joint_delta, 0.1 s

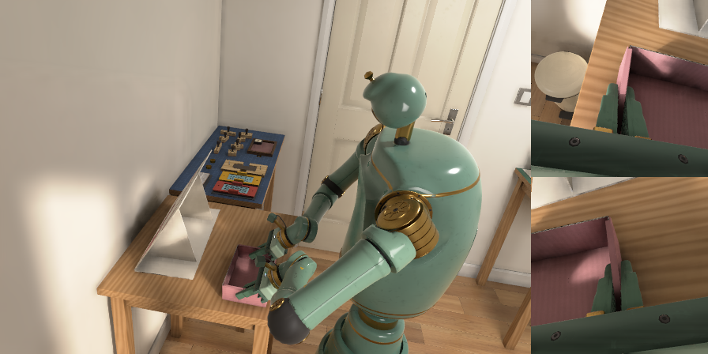R joints 30 32 -75 115 10 -95 109, 426 -109 24, 76 -1 -65, -1 -100 1, 6. L joints 58 30 -106 117 26 -105 137, 427 98 38, 77 0 -64, -1 -100 0, 6. Torso joints 339. Base. Camera 291 999 910, 10 -88 -46, -98 -15 9

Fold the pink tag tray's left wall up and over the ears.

R501500493493492506499494 L501500505500507499499501 B500500500
